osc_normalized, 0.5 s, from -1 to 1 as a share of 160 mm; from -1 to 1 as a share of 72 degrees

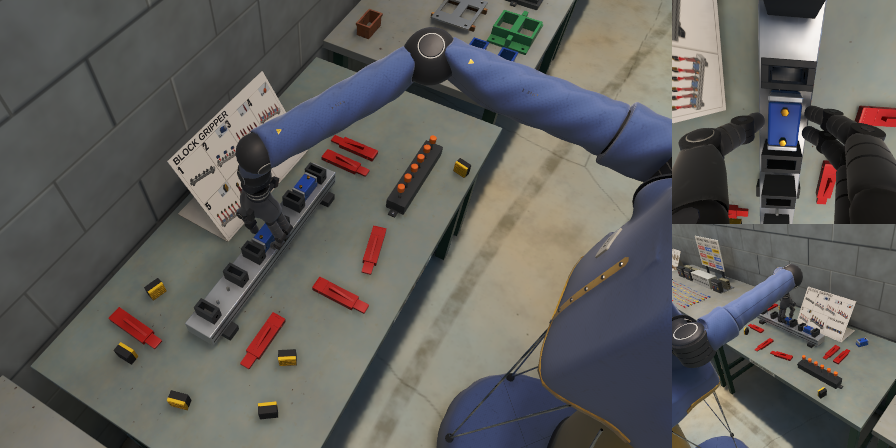R 911 90 111, 0 -1 -100, -100 -1 0, 51, tips 0 -38 177, 15 36 178, -15 36 178. Base. Camera 320 739 1379, 29 -50 -82, -87 -50 0

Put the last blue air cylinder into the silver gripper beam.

[-0.004, 0.003, 0.347, 0.000, 0.000, 0.000, 0.32, 0.000, 0.000, 0.000, 0.000, 0.000, 0.000, 0.000, 0.000, 0.000, 0.000, 0.000, 0.000]
